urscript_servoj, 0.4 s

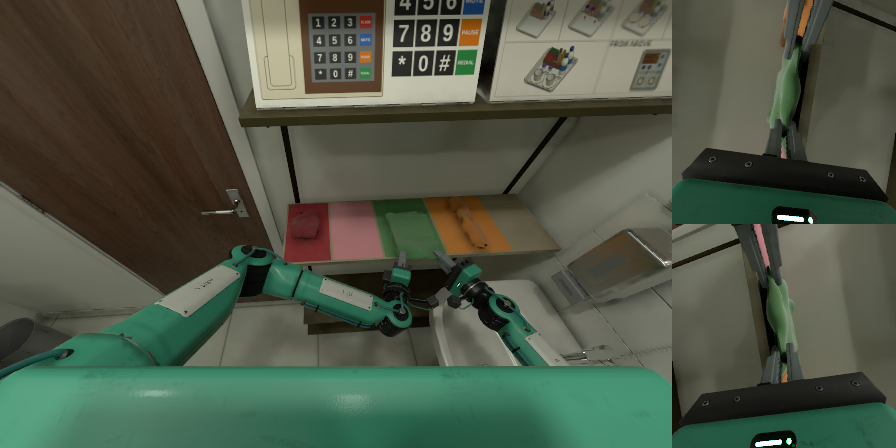R joints -23 41 -4 113 -54 7 2, 507 -320 1023, 89 43 -13, 14 1 99, 8. L joints 53 -4 -110 90 -32 -85 17, 502 -210 1022, 94 -32 -14, -15 0 -99, 7. Torso joints 841. Base. Head 0 50. Camera 130 -3 1627, 64 0 -77, 0 -100 0
servoj([-0.4048, 0.7217, -0.0762, 1.9784, -0.9471, 0.1290, 0.0323]) # right
rq_move(235) # right
servoj([0.9229, -0.0644, -1.9274, 1.5642, -0.5519, -1.4783, 0.2899]) # left
rq_move(238) # left
set_torso([0.841])
set_base([0.000, 0.000, 0.0000])
set_head([-0.0004, 0.8718])

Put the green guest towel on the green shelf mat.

servoj([-0.1125, 1.2100, -0.5852, 2.0658, -0.7284, -0.2262, 0.2713]) # right
rq_move(243) # right
servoj([0.9340, -0.0281, -1.8119, 1.6476, -0.3070, -1.4097, 0.2352]) # left
rq_move(255) # left
set_torso([0.839])
set_base([0.000, 0.000, 0.0001])
